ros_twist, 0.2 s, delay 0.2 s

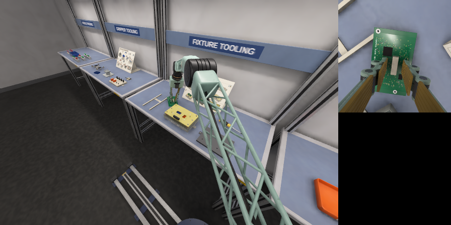R 932 618 896, 1 10 -99, 54 -84 -8, 36. Camera 55 246 1590, 66 32 -68, 43 -90 0

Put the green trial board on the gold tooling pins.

twist: {linear: {x: -0.001, y: 0.001, z: 0.000}, angular: {x: -0.01, y: 0.01, z: 0.00}}
gripper: {position: 0.007}
